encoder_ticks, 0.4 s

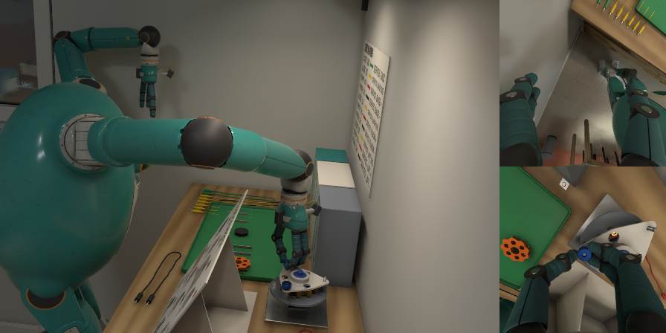R joints 98 87 -98 104 -80 70 -71, 449 -379 99, 0 0 -100, 26 -96 0, 12, tips 0 -15 145, 12 15 146, -12 14 146. L joints 89 123 -51 132 -56 97 -53, 253 375 299, 0 0 -100, 0 -100 0, 126, tips 0 75 145, 12 -74 147, -12 -74 147. Torso joints 468. Base. Camera -59 -1386 691, 35 88 -31, 94 -34 7
3164,3038,935,3226,1139,2840,1236,12,0,-15,145,12,15,146,-12,14,146,3056,3443,1463,3553,1416,3148,1450,126,0,75,145,12,-74,147,-12,-74,147,468,0,0,2048

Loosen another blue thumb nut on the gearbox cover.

3183,3032,909,3219,1147,2833,1656,20,0,-20,145,12,19,147,-12,19,147,3055,3442,1463,3553,1415,3147,1450,126,0,75,145,12,-74,147,-12,-74,147,468,0,0,2048
